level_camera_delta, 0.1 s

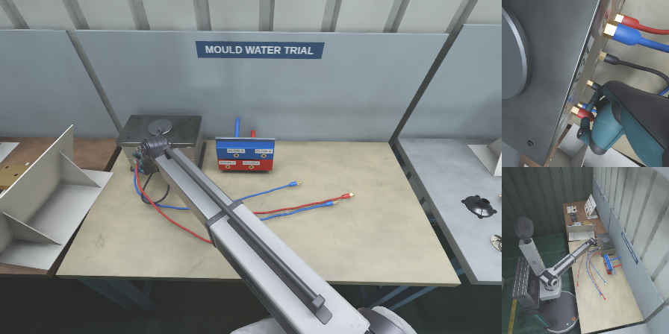R -449 708 674, -89 26 38, 29 95 5, 0, tips 15 36 105, 19 61 103, 7 33 70, -8 28 65, -17 31 56. Base. Camera 822, 0 75 67, 100 0 0

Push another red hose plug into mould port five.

R499500495501499500500t506523481i505478483m500500500r500500498l500500501 B500500500
